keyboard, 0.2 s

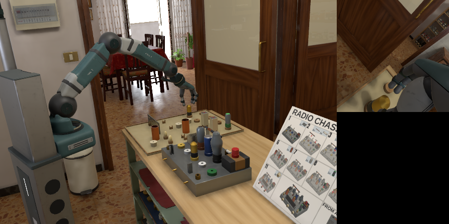R 70 509 1654, 0 100 0, 82 0 57, 43, tips 15 18 124, 21 76 125, 4 76 125. Base. Camera 1422, -3 32 95, 100 8 0

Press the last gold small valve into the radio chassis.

> d1 f8 s1 x1
